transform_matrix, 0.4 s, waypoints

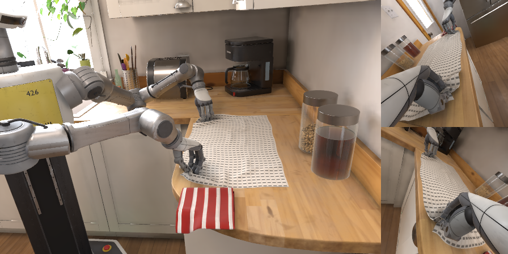R 493 377 14, 0 2 -100, -10 99 2, 0, tips 19 51 128, 25 64 134, 7 62 133, -11 63 131. L 172 716 14, 2 0 -100, -95 30 -1, 0, tips 20 -53 127, 24 -65 133, 7 -64 133, -11 -67 131. Camera 1133 -75 492, -74 55 -38, 62 78 -7
right matrix: -0.995 -0.101 -0.002 0.493 -0.101 0.995 0.017 0.377 0.000 0.017 -1.000 0.014; gripper: 0.000; thumb: 0.019 0.051 0.128; index: 0.025 0.064 0.134; middle: 0.007 0.062 0.133; ring: -0.011 0.063 0.131
left matrix: -0.296 -0.955 0.015 0.172 -0.955 0.297 -0.001 0.716 -0.004 -0.015 -1.000 0.014; gripper: 0.000; thumb: 0.020 -0.053 0.127; index: 0.024 -0.065 0.133; middle: 0.007 -0.064 0.133; ring: -0.011 -0.067 0.131

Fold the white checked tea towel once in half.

right matrix: -0.995 -0.101 -0.003 0.491 -0.101 0.995 0.011 0.380 0.002 0.011 -1.000 0.011; thumb: 0.022 0.077 0.113; index: 0.021 0.040 0.124; middle: 0.005 0.052 0.129; ring: -0.011 0.060 0.131
left matrix: -0.297 -0.955 0.013 0.177 -0.955 0.297 -0.002 0.713 -0.002 -0.013 -1.000 0.011; thumb: 0.022 -0.077 0.113; index: 0.022 -0.043 0.126; middle: 0.006 -0.055 0.130; ring: -0.011 -0.063 0.131
